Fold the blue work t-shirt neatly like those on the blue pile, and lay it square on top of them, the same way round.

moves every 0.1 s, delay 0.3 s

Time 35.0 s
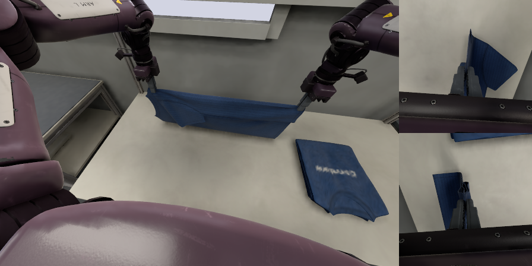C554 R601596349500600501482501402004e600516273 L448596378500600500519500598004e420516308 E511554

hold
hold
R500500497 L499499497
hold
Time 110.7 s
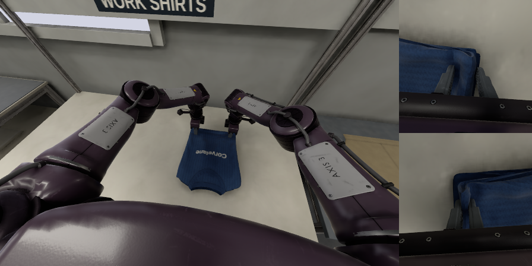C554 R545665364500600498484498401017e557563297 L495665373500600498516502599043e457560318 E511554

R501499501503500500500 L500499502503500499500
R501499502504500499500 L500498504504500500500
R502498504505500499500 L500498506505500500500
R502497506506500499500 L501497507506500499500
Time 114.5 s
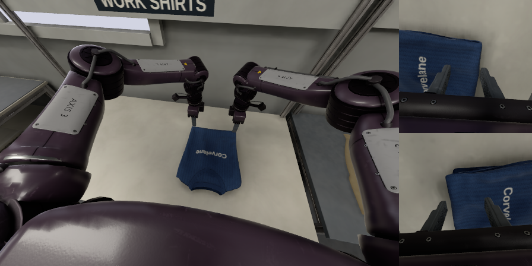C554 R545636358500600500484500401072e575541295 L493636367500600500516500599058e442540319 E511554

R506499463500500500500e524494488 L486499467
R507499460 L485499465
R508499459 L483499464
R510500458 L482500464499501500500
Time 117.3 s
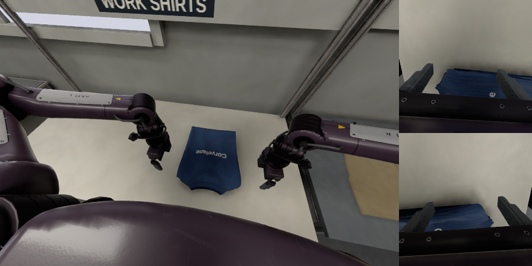C554 R565641298500600500482500402110e620540260 L459640318500600500518500598110e393542301 E511554

done
